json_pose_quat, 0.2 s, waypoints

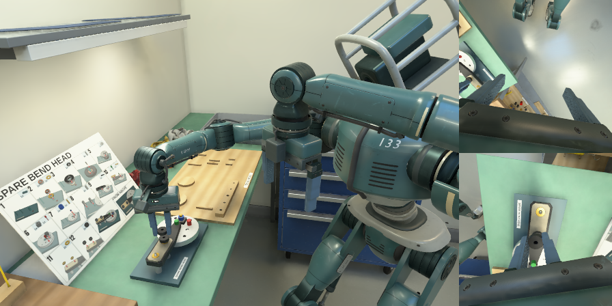R 591 -241 119, 0 1 -100, 89 -45 -1, 25. L 414 46 328, 0 0 -100, 0 100 0, 110. Base. Camera 779 442 662, -46 -78 -43, -85 53 -4
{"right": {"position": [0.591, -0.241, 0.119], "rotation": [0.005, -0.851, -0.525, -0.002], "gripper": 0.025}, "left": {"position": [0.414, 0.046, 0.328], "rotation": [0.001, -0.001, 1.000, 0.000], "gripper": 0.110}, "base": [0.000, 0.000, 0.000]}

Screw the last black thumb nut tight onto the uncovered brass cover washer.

{"right": {"position": [0.619, -0.217, 0.111], "rotation": [0.001, -0.834, -0.552, -0.005], "gripper": 0.000}, "left": {"position": [0.414, 0.047, 0.328], "rotation": [0.000, -0.001, 1.000, 0.000]}}
